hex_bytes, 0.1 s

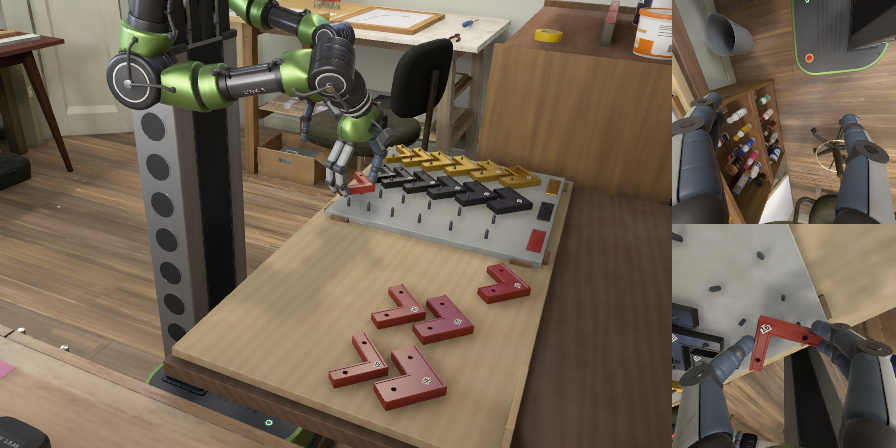R 56 459 1011, 0 100 0, -75 0 -66, 64, tips 0 -41 145, 12 38 146, -12 44 146. L -5 503 1381, 19 96 -19, -76 27 59, 126, tips 0 75 145, 12 -74 147, -12 -74 147. Base. Camera 1420, 2 48 88, 100 -3 0

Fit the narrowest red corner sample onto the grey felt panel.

7FE7F381A8008008009B9800800800800800800800800800800800800800800800000800800800800800800800800800800800800
